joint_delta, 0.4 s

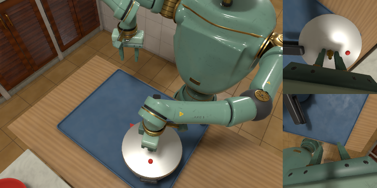R joints 125 51 -93 118 -108 120 -5, 400 -209 259, 0 0 -100, 54 -84 0, 46. L joints 102 8 -87 57 131 -117 20, 596 63 163, -1 0 -100, 92 38 -1, 30. Torso joints 306. Base. Camera 847 217 846, -46 -37 -80, -64 77 0

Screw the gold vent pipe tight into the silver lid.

L548498401499551574996500 B500500500
